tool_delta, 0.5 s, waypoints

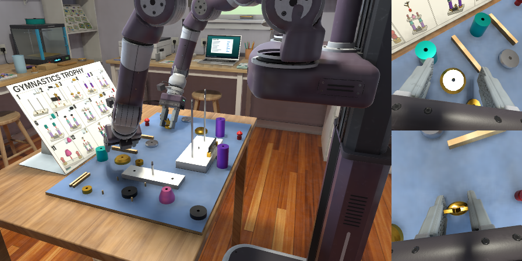R -115 438 1058, -22 87 -45, -90 0 44, 35. L -240 402 807, -30 71 64, 90 0 43, 72. Base. Camera 471, 0 40 92, 100 0 0

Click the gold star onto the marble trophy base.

R534496455503500494490 L500500500500500500500 B500500500
